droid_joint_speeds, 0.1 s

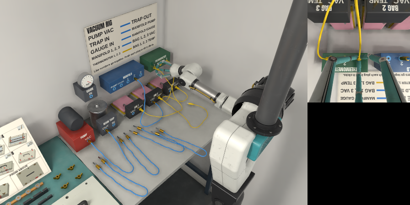R joints 17 33 -6 85 23 -32 -49, 773 -502 193, 92 -6 -38, 25 85 46, 7, tips 0 -9 199, 8 5 199, -10 6 199. Torso joints 533. Base. Camera -149 555 1101, 51 -57 -64, -74 -67 0

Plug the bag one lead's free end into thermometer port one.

[0.00, 0.00, 0.00, 0.00, 0.00, 0.00, 0.00, 0.95, 0.000, 0.000, 0.000, 0.000, 0.000, 0.000, 0.000, 0.000, 0.000, 0.000, 0.000, 0.000, 0.00]
